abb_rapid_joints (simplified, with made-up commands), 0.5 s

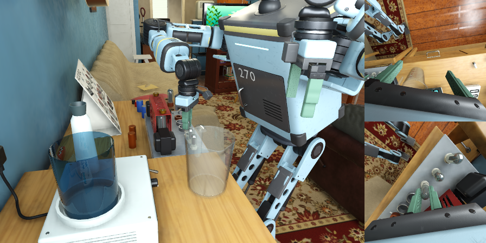R joints 119 23 -110 121 -94 72 -32, 358 -65 107, 0 0 -100, 77 64 0, 19. L joints 131 79 -79 128 -68 111 -162, 327 364 332, 0 0 -100, 57 82 0, 110. Torso joints 448. Base. Camera 757 692 496, -41 -82 -40, -90 44 1
T_ROB_R: MoveAbsJ [118.8,23.2,-110.3,121.3,-93.5,71.6,-32.2], v10, fine, tool0;
T_ROB_R: g_MoveTo 19.2;
T_ROB_L: MoveAbsJ [130.7,79.4,-78.6,128.0,-67.8,110.7,-161.9], v10, fine, tool0;
T_ROB_L: g_MoveTo 110.0;
Set_torso [448.1];
Set_base [0.0,0.0,0.0];

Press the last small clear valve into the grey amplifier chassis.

T_ROB_R: MoveAbsJ [118.1,23.3,-110.9,121.3,-94.6,71.3,-32.0], v20, fine, tool0;
T_ROB_R: g_MoveTo 13.4;
